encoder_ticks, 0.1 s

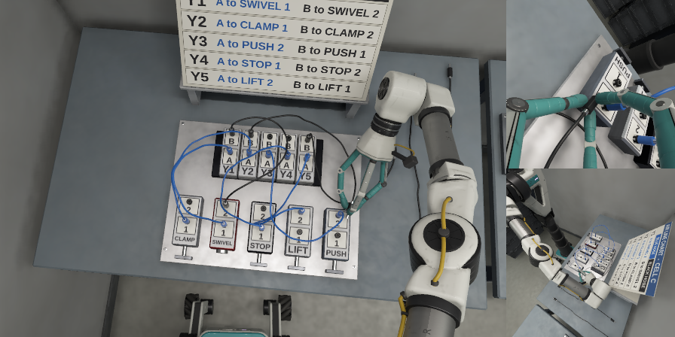R joints 72 28 -110 25 -60 111 72, 480 -286 50, -72 23 -65, -5 92 38, 12, tips 0 -11 198, 12 7 198, -10 5 198. Torso joints 434. Base. Camera 310 -67 1083, 24 1 -97, 2 -100 -1
2869,2365,794,2327,1370,3315,2870,12,0,-11,198,12,7,198,-10,5,198,434,0,0,2048

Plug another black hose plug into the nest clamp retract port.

2872,2365,791,2333,1366,3316,2868,0,0,-9,197,4,2,196,-5,3,196,434,0,0,2048
